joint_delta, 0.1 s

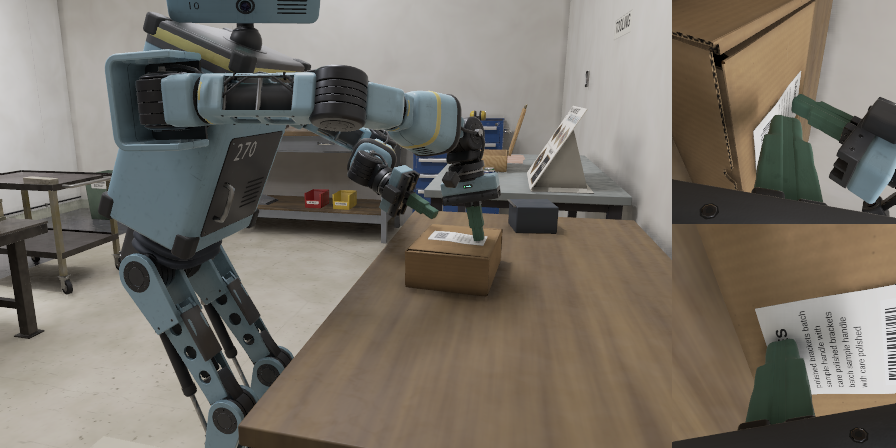R joints 115 2 -109 61 90 -69 -24, 614 -1 90, 21 -2 -98, -98 8 -21, 0. L joints 80 41 -88 127 -6 -65 -12, 504 74 116, 84 -35 -41, 37 -19 91, 0. Torso joints 436. Base. Camera 686 -1149 378, -31 92 -23, 95 32 -1

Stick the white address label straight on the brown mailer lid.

R497499499497500502499504 L548548496482610605448500 B500500500
